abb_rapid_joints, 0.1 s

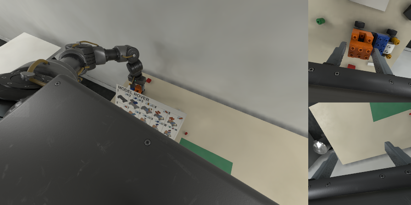R joints -4 135 2 124 -58 34 136, 357 -478 549, 0 0 -100, 0 100 0, 110. L joints 50 46 -74 75 -69 -22 118, 485 402 94, 0 0 -100, -12 99 0, 60. Torso joints 884. Base. Head 32 62. Camera 105 34 830, 40 25 -88, 53 -85 0
T_ROB_R: MoveAbsJ [-4.2,135.5,1.6,123.7,-57.8,34.3,136.4], vmax, fine, tool0;
T_ROB_R: g_MoveTo 110.0;
T_ROB_L: MoveAbsJ [50.2,45.8,-74.1,75.5,-68.7,-22.0,118.2], vmax, fine, tool0;
T_ROB_L: g_MoveTo 60.3;
Set_torso [883.7];
Set_base [0.0,0.0,0.0];
Set_head [31.9,61.9];

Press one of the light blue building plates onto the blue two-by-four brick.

T_ROB_R: MoveAbsJ [-4.2,135.5,1.6,123.8,-57.8,34.2,136.4], vmax, fine, tool0;
T_ROB_L: MoveAbsJ [50.2,46.0,-74.1,75.7,-68.7,-22.1,118.4], vmax, fine, tool0;
T_ROB_L: g_MoveTo 61.3;
Set_base [-0.1,0.1,0.0];
